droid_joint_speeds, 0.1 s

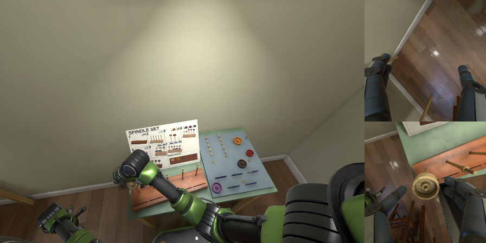R joints -50 13 106 20 -84 152, 372 188 1005, 0 0 -100, -13 -99 0, 72, tips 0 -45 145, 12 44 146, -12 44 146. L joints 54 3 75 -6 -92 -14, 322 558 740, 30 29 -91, -71 -57 -42, 126, tips 0 75 145, 12 -74 147, -12 -74 147. Torso joints 713. Base. Head -9 49. Camera 110 -9 1716, 65 -10 -75, -15 -99 0

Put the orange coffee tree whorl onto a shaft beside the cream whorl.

[0.00, 0.04, 0.06, 0.00, -0.09, 0.03, 0.42, 0.000, 0.000, 0.000, 0.000, 0.000, 0.000, 0.000, 0.000, 0.000, 0.00, 0.00, 0.00, 0.00, 0.00, 0.00, 0.00, 0.000, 0.000, 0.000, 0.000, 0.000, 0.000, 0.000, 0.000, 0.000, 0.000, 0.000, 0.000, 0.00, 0.00, 0.00]
